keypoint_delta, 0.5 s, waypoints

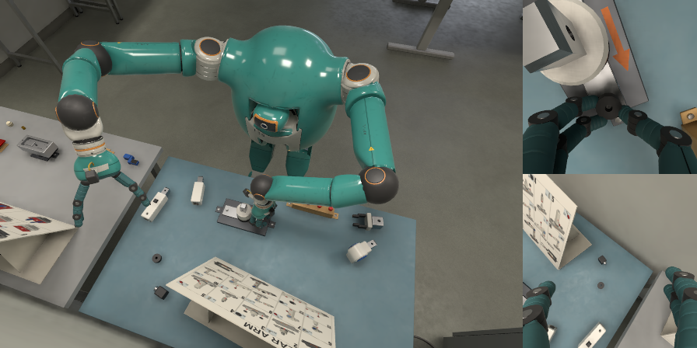R -365 615 280, 7 83 -55, -91 -18 -39, 126, tips 0 -75 146, 12 74 147, -12 74 147. L -3 931 383, 1 100 0, 68 -1 73, 16, tips 0 17 145, 12 -21 146, -12 -10 144. Base. Camera 967, -1 85 52, 100 1 0

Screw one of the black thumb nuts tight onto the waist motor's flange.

R504527489486518601496552571t500500500i500500500m500500500 L496499503488500490509499512t500470484i500531485m500507497 B500500500
